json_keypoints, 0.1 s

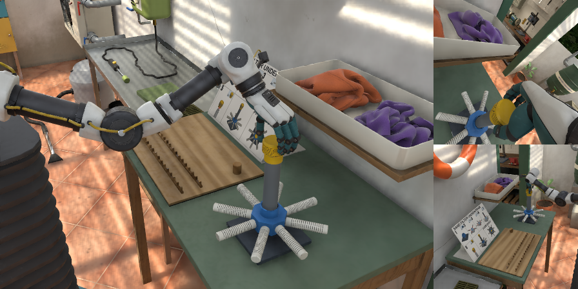R 531 -612 299, 3 1 -100, 26 -97 0, 59, tips 15 9 124, 20 82 125, 5 83 125, -13 76 121, -28 79 109. Base. Camera -153 -1169 832, 56 64 -53, 75 -67 -1
{"arm": {"points": [527.6, -613.2, 418.9, 520.6, -573.8, 299.1, 540.9, -650.0, 298.8], "thumb": [15.0, 8.8, 124.4], "index": [20.1, 82.0, 125.4], "middle": [4.5, 83.3, 125.3], "ring": [-12.8, 76.4, 121.3], "little": [-27.7, 79.1, 109.3]}, "base": [0.0, 0.0, 0.000]}

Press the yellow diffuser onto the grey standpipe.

{"arm": {"points": [527.6, -613.3, 418.8, 518.7, -566.6, 298.9, 542.9, -657.7, 298.7], "thumb": [15.0, 2.5, 124.4], "index": [20.5, 91.4, 125.3], "middle": [4.5, 90.7, 125.4], "ring": [-12.8, 90.4, 121.5], "little": [-27.7, 92.2, 108.2]}}
